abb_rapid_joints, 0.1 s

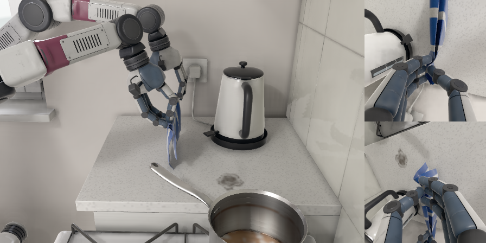R joints 137 -1 76 48 100 83 52, 779 -4 1057, 39 -4 -92, -92 8 -40, 0, tips 0 -12 145, 23 -3 145, 0 5 148, -23 -3 145. L joints 154 -4 5 50 -2 -65 1, 806 176 1056, 31 -3 -95, -95 8 -31, 0, tips 0 13 145, 23 3 145, 0 -5 149, -23 -1 146. Torso joints 99. Camera 843 -807 1416, -2 91 -41, 100 2 0
T_ROB_R: MoveAbsJ [137.2,-0.9,76.1,47.9,99.6,83.2,52.3], vmax, fine, tool0;
T_ROB_R: g_MoveTo 0.0;
T_ROB_R: Set_thumb [0.0,-11.5,144.6];
T_ROB_R: Set_index [23.0,-2.5,145.4];
T_ROB_R: Set_middle [0.0,5.4,147.9];
T_ROB_R: Set_ring [-23.0,-2.7,145.1];
T_ROB_L: MoveAbsJ [154.3,-3.6,5.1,49.6,-1.6,-64.7,1.4], vmax, fine, tool0;
T_ROB_L: g_MoveTo 0.5;
T_ROB_L: Set_thumb [0.0,12.7,144.9];
T_ROB_L: Set_index [23.0,3.1,145.0];
T_ROB_L: Set_middle [0.0,-5.4,148.5];
T_ROB_L: Set_ring [-23.0,-0.6,145.5];
Set_torso [98.7];

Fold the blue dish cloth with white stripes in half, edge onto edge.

T_ROB_R: MoveAbsJ [137.4,0.9,76.2,53.2,100.5,83.9,55.5], vmax, fine, tool0;
T_ROB_R: Set_thumb [0.0,-5.8,142.1];
T_ROB_R: Set_index [23.0,-1.9,144.7];
T_ROB_R: Set_middle [0.0,-1.4,144.8];
T_ROB_R: Set_ring [-23.0,-3.0,144.9];
T_ROB_L: MoveAbsJ [156.3,-3.3,5.2,55.6,-1.4,-62.3,1.4], vmax, fine, tool0;
T_ROB_L: Set_thumb [0.0,6.5,142.7];
T_ROB_L: Set_index [23.0,3.4,145.3];
T_ROB_L: Set_middle [0.0,2.1,145.5];
T_ROB_L: Set_ring [-23.0,-1.2,146.3];
